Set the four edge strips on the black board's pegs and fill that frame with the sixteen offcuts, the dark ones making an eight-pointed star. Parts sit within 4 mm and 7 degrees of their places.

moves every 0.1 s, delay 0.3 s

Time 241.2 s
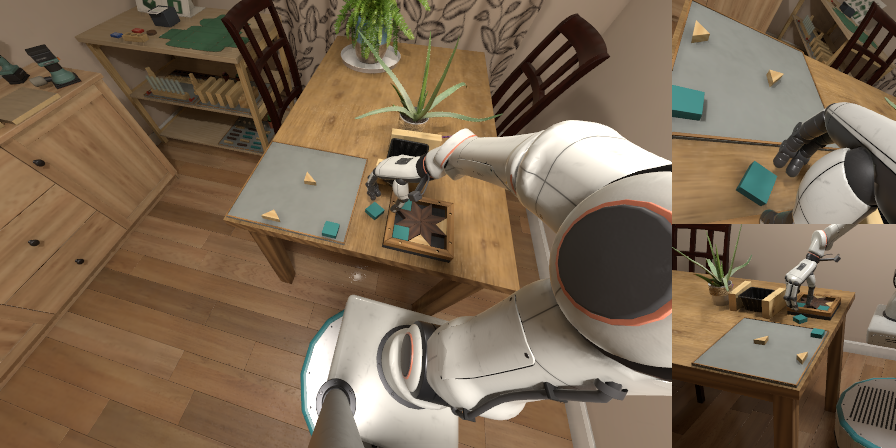C558 R540648365501600499433502574055t521529676i533605678m509604678r486557594l469555584e548527260

R495504500
R490510501
R489516502
R492519501
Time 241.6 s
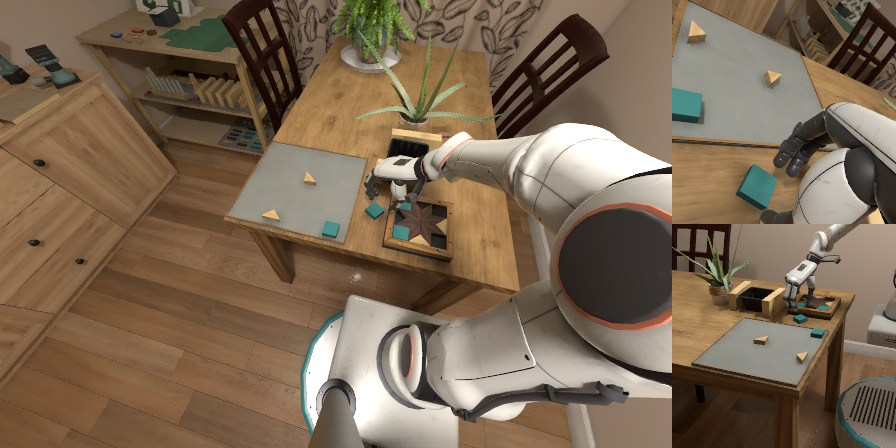C558 R539649366500600500434500575055t521529676i533605678m509604678r486557594l469555584e548527260

R496518500
R498514499501500501500
R500510499
R501508499t500499500
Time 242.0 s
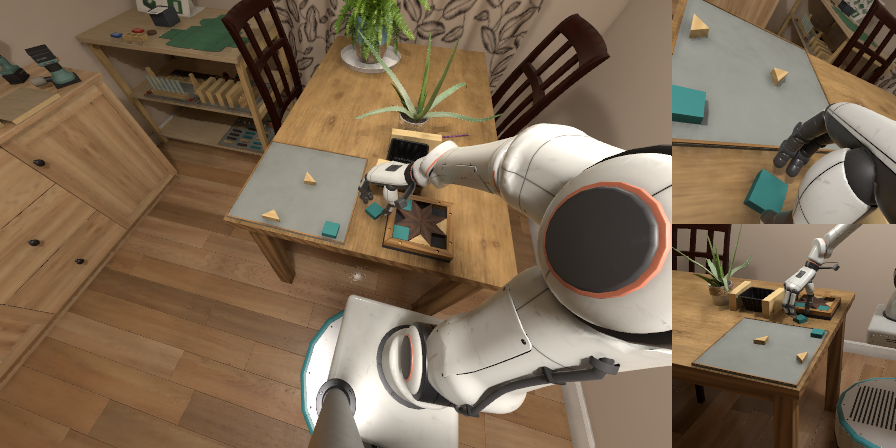C558 R535656366501600500434501575054t521529676i533605678m509604678r486557594l469555584e548528264

R501505499t500497500
Rt499504500i500495500m500495500
hold
Rt499503500i500495500m500495500
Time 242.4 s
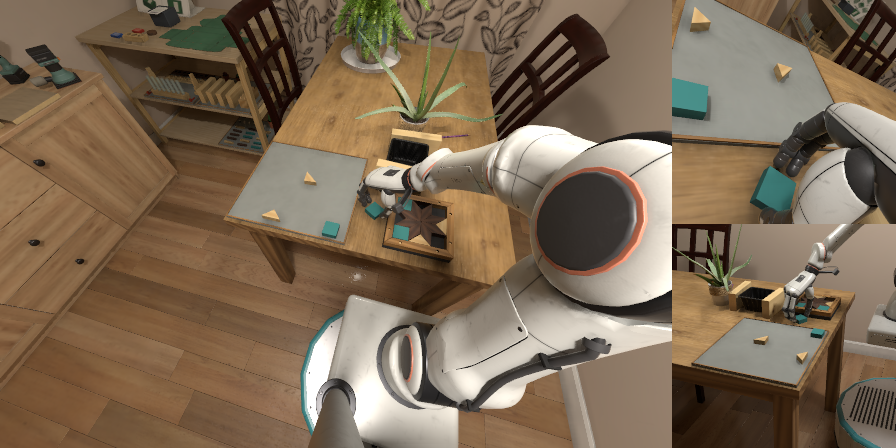C558 R534660367500600500434500575052t522531676i533605678m509604678r486557594l469555584e549528268

Rt499499500i500499500m499500500
Rt499505499i500497499m499497499r499501498l501500499
Rt500513498i499494499m500494498r500500496l501501496
Rt500517496i499491498m500491497r500500496
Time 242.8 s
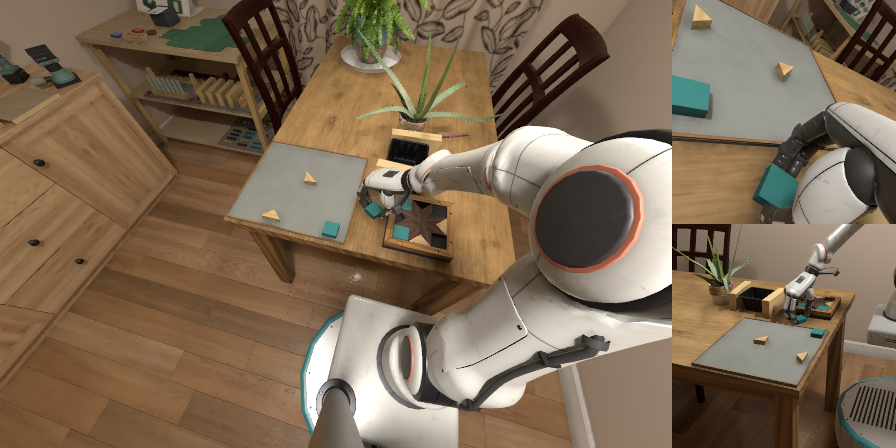C558 R534660366500600500434500575045t523535676i534601678m509600678r486557594l469555584e549528268

Rr500500496l501501496
R501496500t500516496i499490498m500490497r500500496l501501497
R501491500r500500496l501501497
R500482499r500501496l500501497
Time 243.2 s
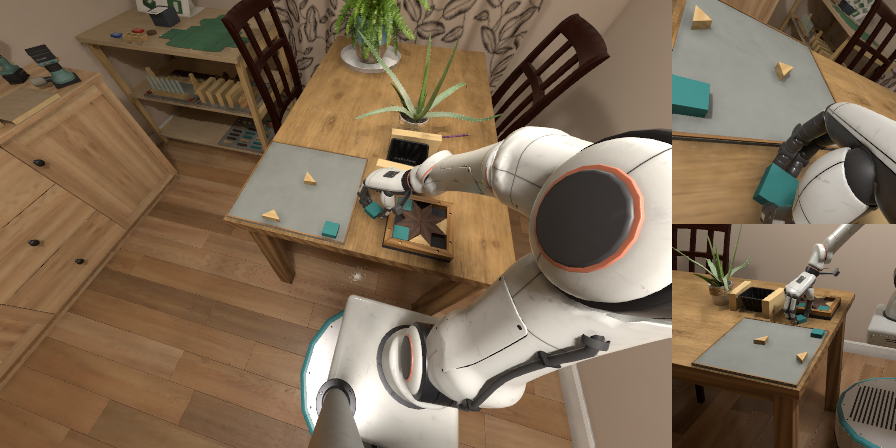C558 R534660366500600500434500575042t523537676i533600678m509600677r486557590l470556581e549528268

R499473499r500501496l500501497
R500476500
R500487500t501517496r499501497l500501497
hold
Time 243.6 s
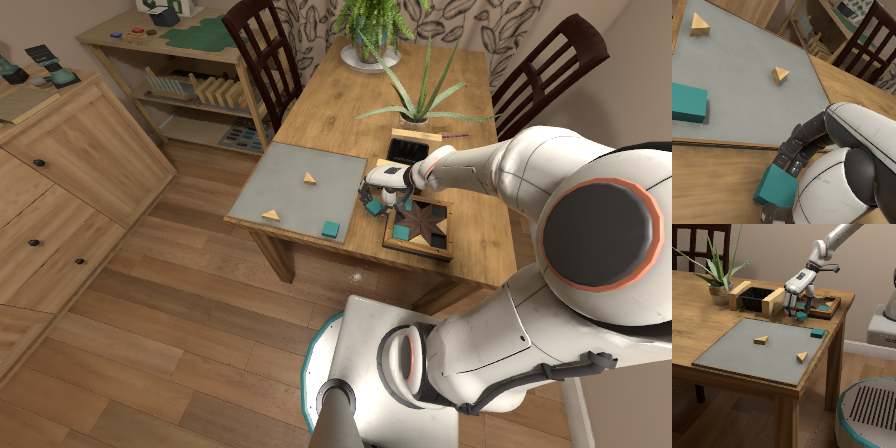C558 R534657366500600501434499575042t522536676i533600678m509600677r486557585l470558577e548528265

Rr499502498
hold
R505496498500498500500
R513489497500494500500m499491498r500502499
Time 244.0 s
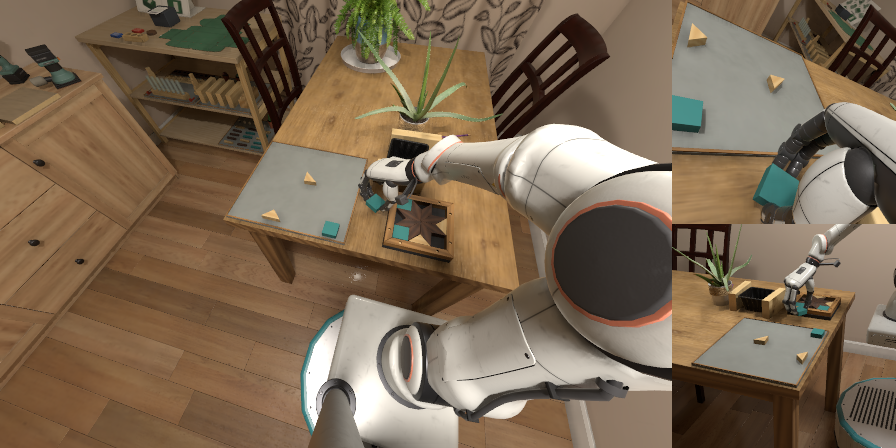C558 R534650366500600501434499575042t522536676i533600678m509600677r486558581l469559573e548527261

R526485497500490500500
R540488497499487500500
R551494496499485500500
R556497495499484500500
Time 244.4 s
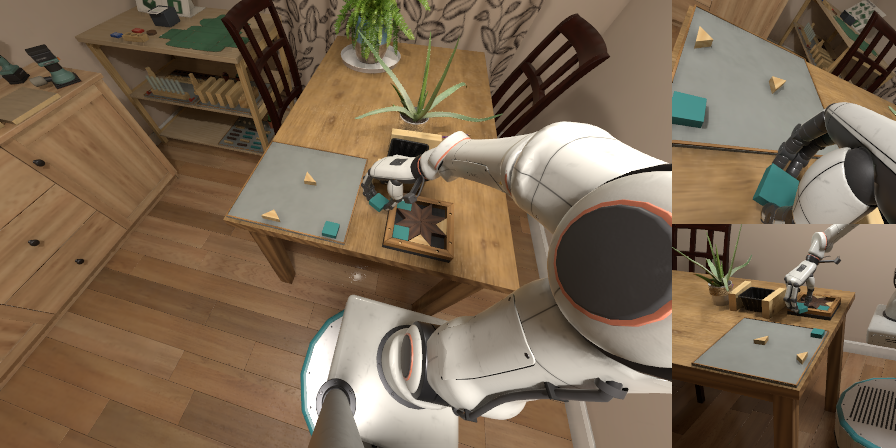C558 R538648366500600501429499571042t522536676i533600678m509599678r486560580l469559573e548527261

R555500494499484498500
R555502494499483496500
R551502494499484493500
R546501495501486491500
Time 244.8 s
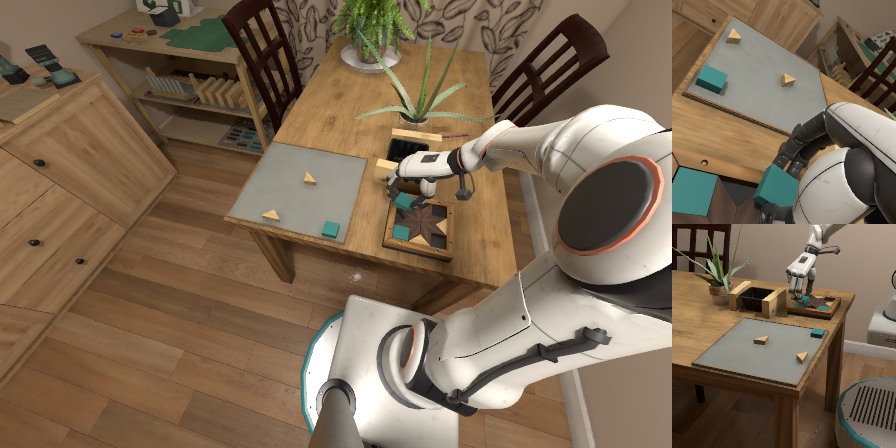C558 R559645364500600502415499553042t522536676i533600678m509599678r486561580l469559573e552528267

R539502495501488491500
R529505495500491494500
R519506497500494496500
hold
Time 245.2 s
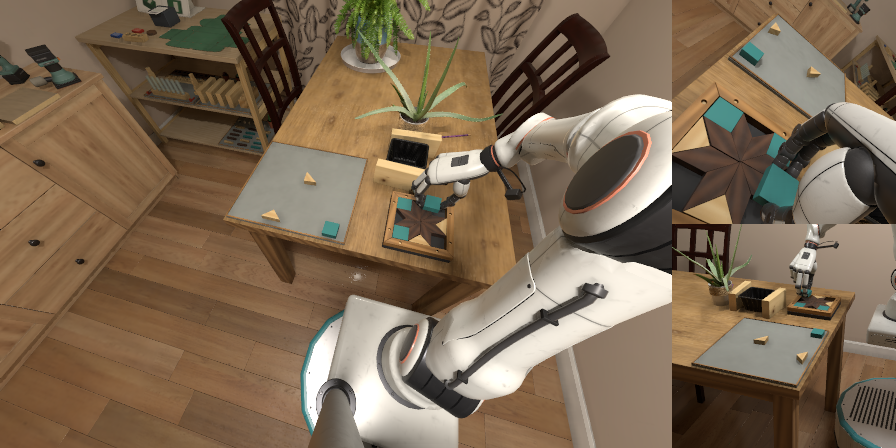C558 R580646362508600505406506533042t522536676i533600678m509599678r486561580l469559573e560531275

R502500499
hold
hold
R500502498501499500500
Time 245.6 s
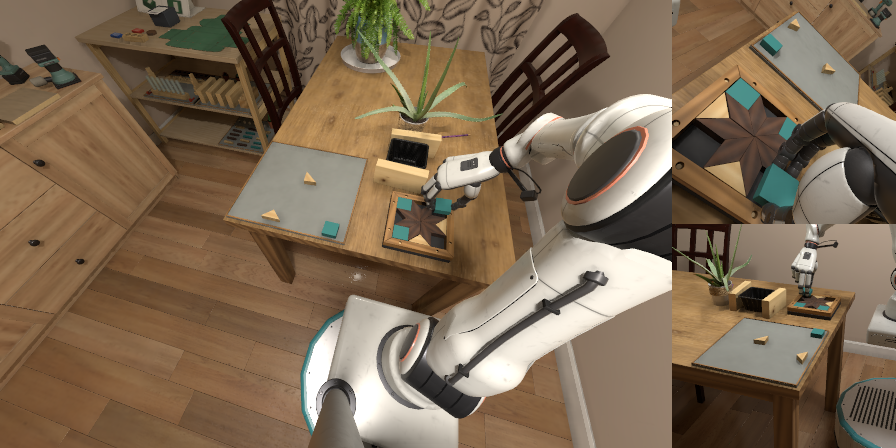C558 R587647361512599506404510526042t522536676i533600678m509599678r486561580l469559573e562532277

R501504497
R501504498501499500500
R501503499
R499502498
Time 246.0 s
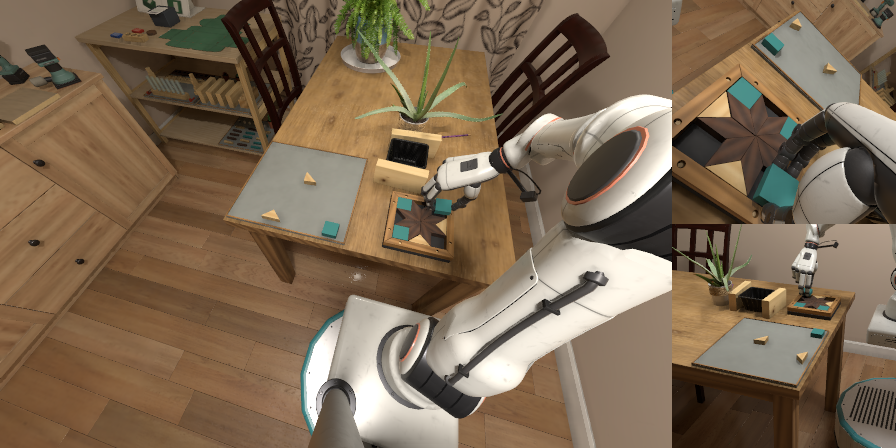C558 R587648361512599507404510525042t522536676i533600678m509599678r486561580l469559573e562532277

R498501498
R497500498
R498500498499500502500
R500501499498500505500
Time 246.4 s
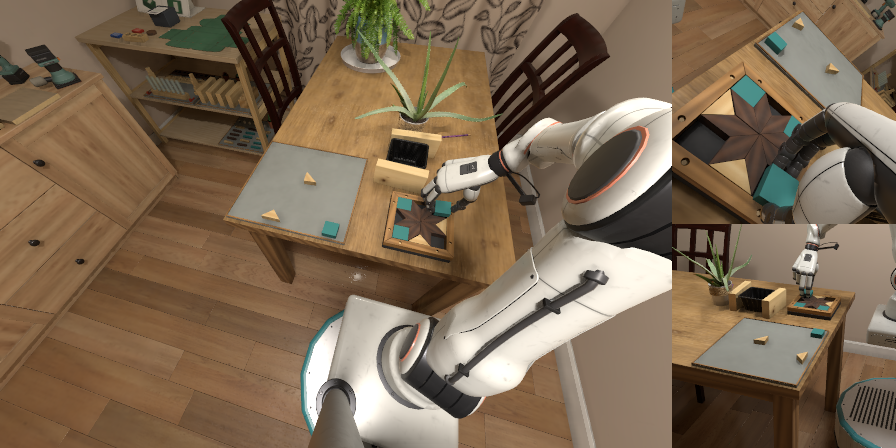C558 R587650360512599507404510525042t522536676i533600678m509599678r486561580l469559573e563532277

R503502500496500507500
R504502501496500507500
R503503501496500506500
hold
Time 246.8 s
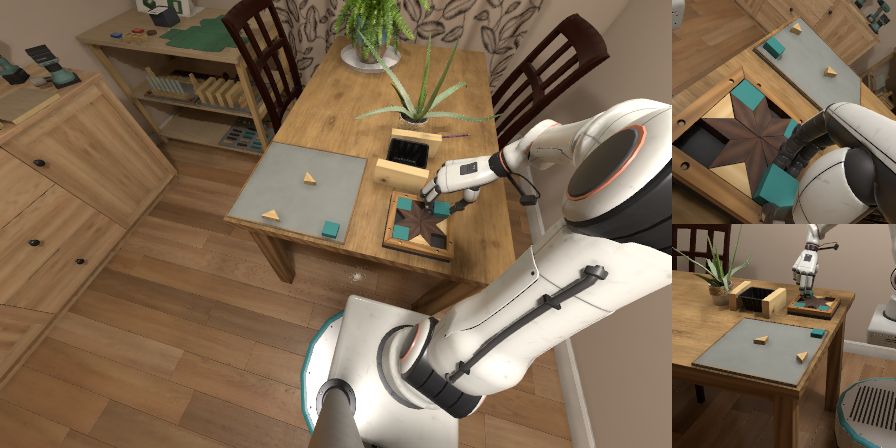C558 R587650360508600505403506524042t522536676i533600678m509599678r486561580l469559573e564533279

R501501500
hold
hold
R499499498504500494500
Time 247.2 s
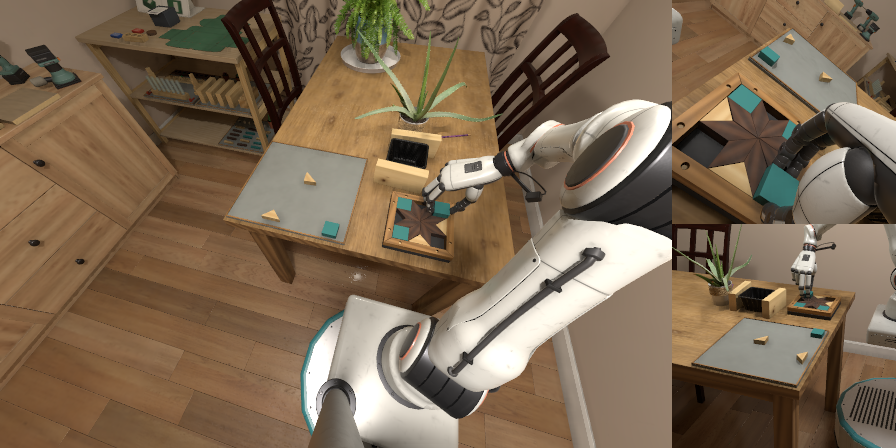C558 R587651360501600500403501524042t522536676i533600678m509599678r486561580l469559573e568535284

R497497497507500489500
R496497496
R497498497501500499500
R500500500498500504500
R502501501496500507500
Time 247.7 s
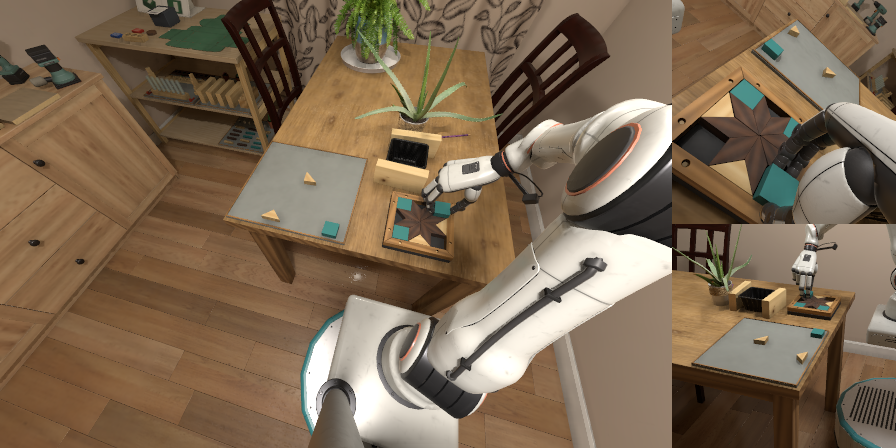C558 R587650360509599505403507525042t522536676i533600678m509599678r486561580l469559573e564533279

R503502501496500508500
R503502501497500506500
R502501501498500503500
R501500500499500501500
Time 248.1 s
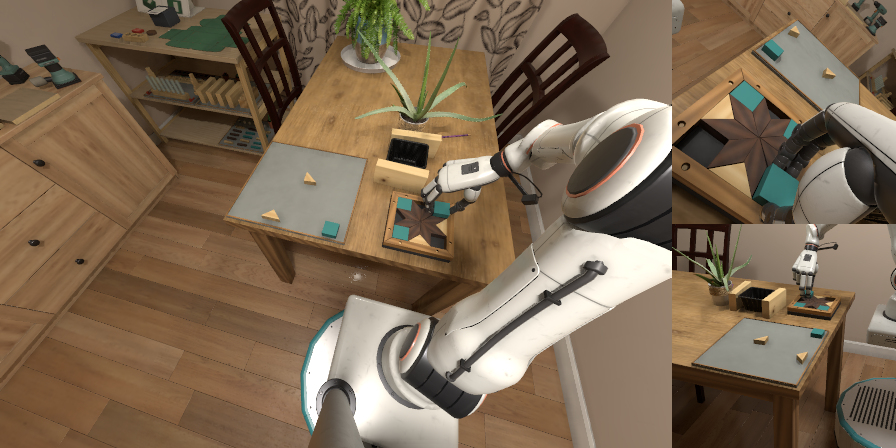C558 R587650360505600503403504524042t522536676i533600678m509599678r486561580l469559573e566534281

hold
hold
R500500499t500512498i499493499m500493498
Rt500504499i500498499m500497499
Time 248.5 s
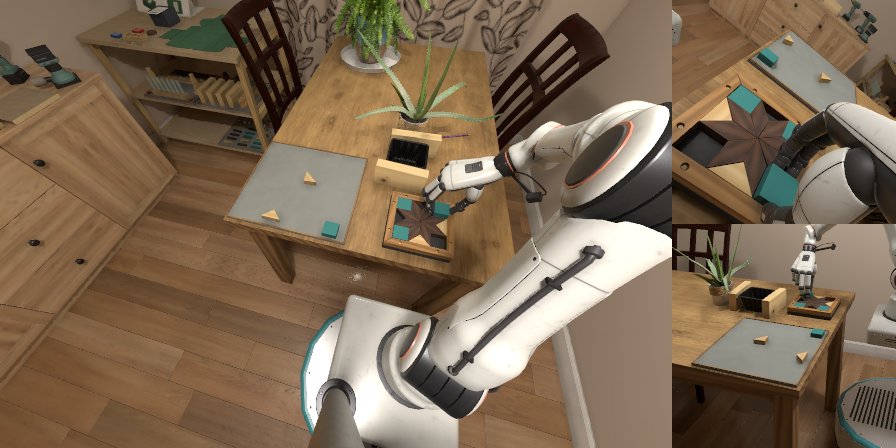C558 R587651360499600500403499524042t522536676i533600678m509600678r486561580l469559573e569536284

Rt500499500i500501500m500501500
Rt500499500i500501500m500501500
Rt500498500i500502500m500502500
R500499499t500498500i500502500m500502500
Rt500497500i500502500m500502500
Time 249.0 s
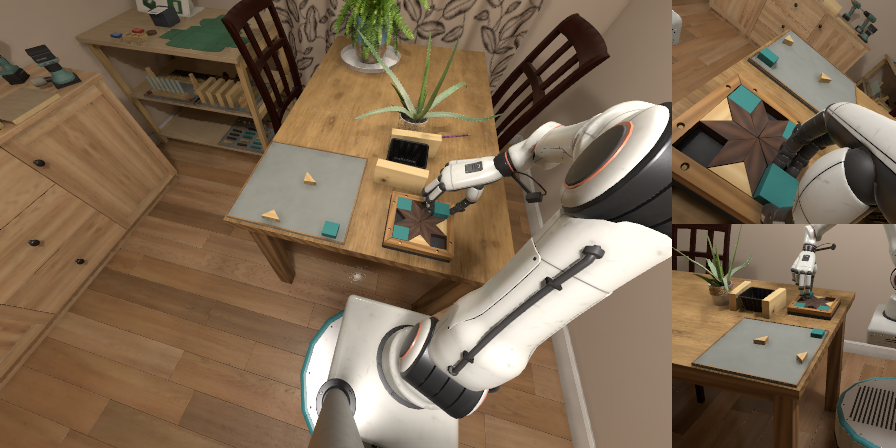C558 R587651360499600500403499524045t522535676i533601678m509601678r486561580l469559573e569536284

Rt500497500i500501500r500500501l500500501
Rt500497500i500499500r500498506l500498505
Rt499498500i500499500r500498505l500498504
Rr500496506l501496505
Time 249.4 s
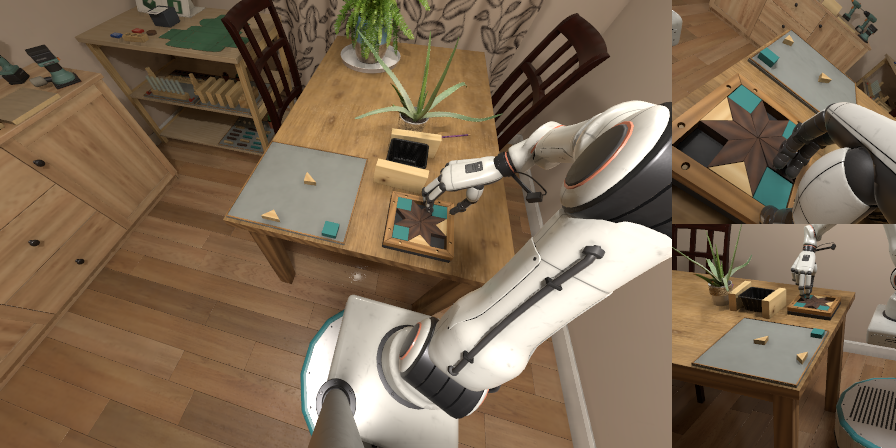C558 R587651360499600500403499524050t522532676i533604678m509603678r486561580l469559573e569536284

Ri500501500r500497505l501498505
Rr500498505l501498504
Rt500499500l501500503
Rr500500503l501500502
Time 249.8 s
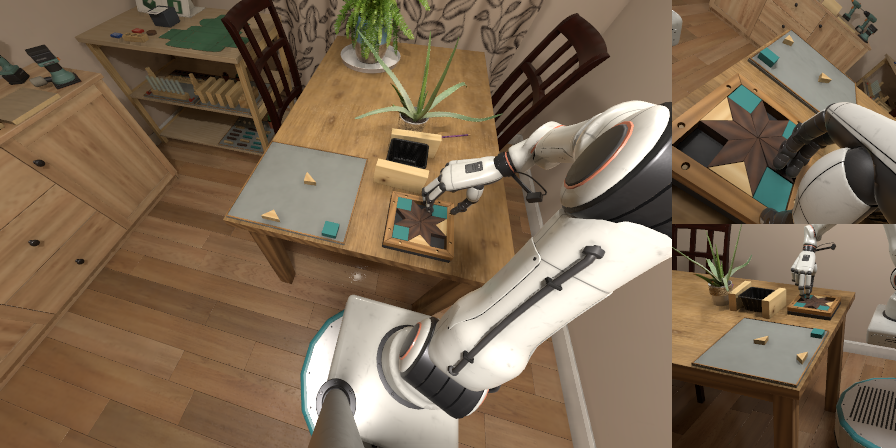C558 R587651360499600500403499524052t522530676i533603678m509604678r486558586l469556578e569536284

Rr500501502
R499499499r500501502l500501502
hold
hold
hold
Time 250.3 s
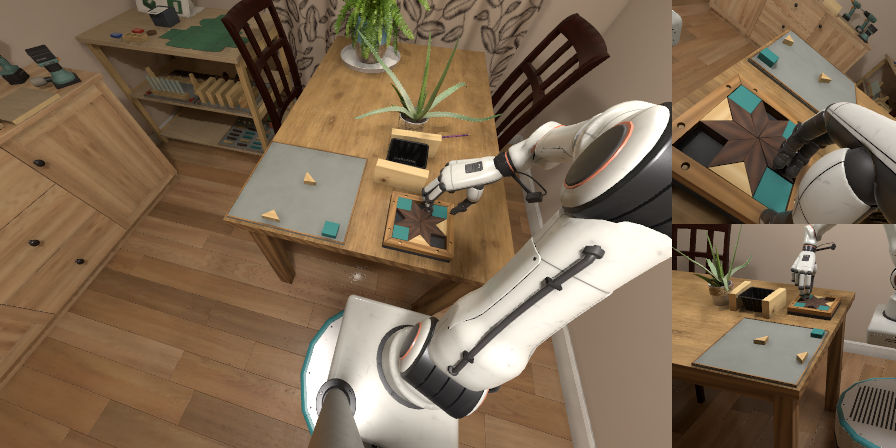C558 R587651360499600500403499524053t521529676i533604678m509604678r486556592l470554583e569536284

R500488499
R497478499500499500500
R481482505500496500500
R463493512500492500500t500502500i500498500m500496499
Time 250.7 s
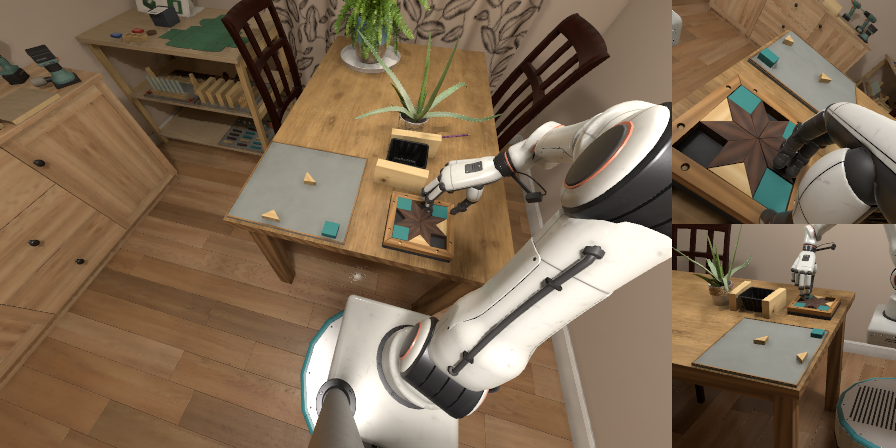C558 R587651360499600500403499524053t521529676i533604678m509604678r486557593l470555585e569536284

R453499517500490499500t500504500i500496500m500495499
R449500518500489500500i500496500m500496500
R449500519500489500500t500499500i500501500m500501500
R450499520501490501500t500504500i500498500m500498500r500500499l500500499
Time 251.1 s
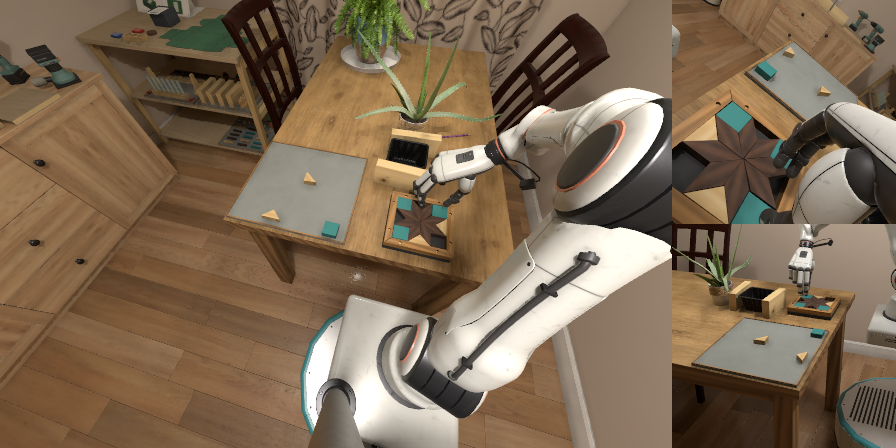C558 R577645363500600500401500516050t522530676i533603678m509601678r486557593l470555585e565534283

R450499521501490501500t500500501i500498500m500499500r500500501l501500500
R450500520501489501500t500502500i500498500r500501500
R449499519501489501500t500510498i500495499m500495499r500501497l500501497
R450498518501490501500t500501500i501500500m500501500r499500500l499500500
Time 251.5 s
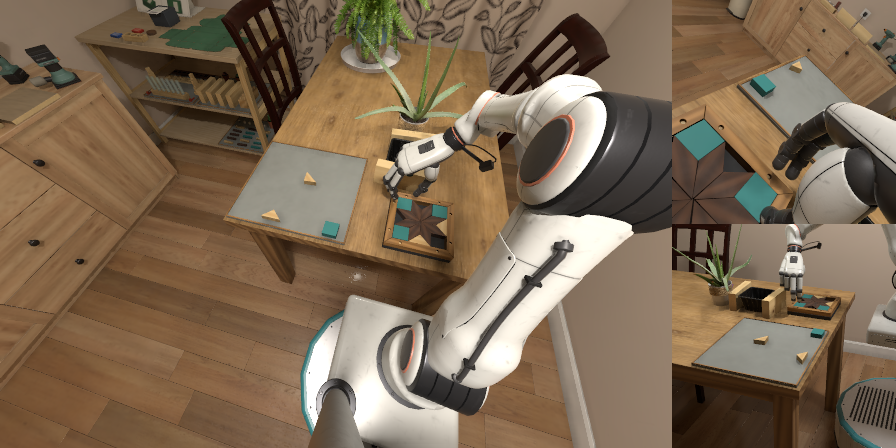C558 R555645372501600500400501501044t522534676i533600678m509599678r486557593l470555584e559535288

R451498518501490501500i500501501m500502501r500500501l500500501
R450498519501489502500i500502501m500503501r500500502
R450499519500489502500r500500501
R450500520501489501500
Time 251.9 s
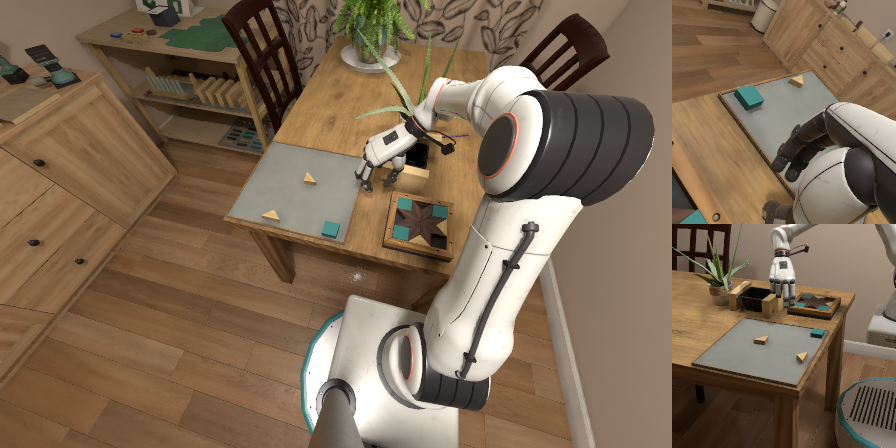C558 R533644381501600500401501484038t522538676i534597678m509597677r486557592l469556584e553539296

R451500520501490501500
R451499518501490501500
R453500518501489501500
R455500520501489501500
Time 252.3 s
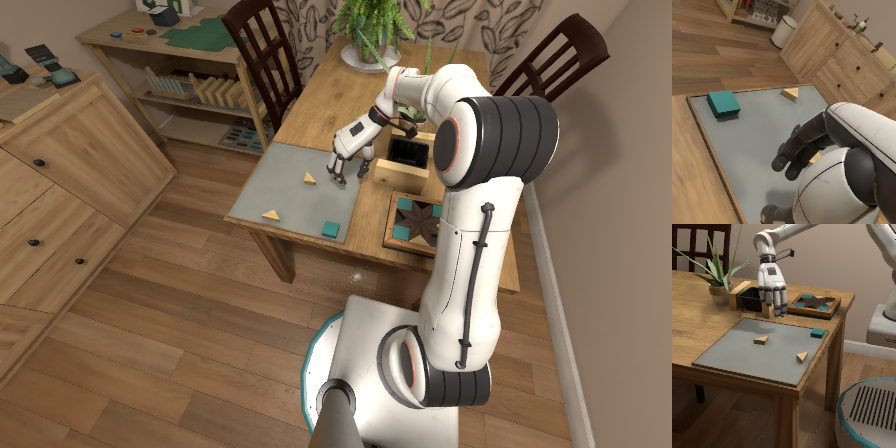C558 R514644389501600500405501469043t521535677i534599678m509599678r486557594l470556585e545545307

R456501520501490501500
R458503519501491501500
R467507514501493501500
R478510508501495501500
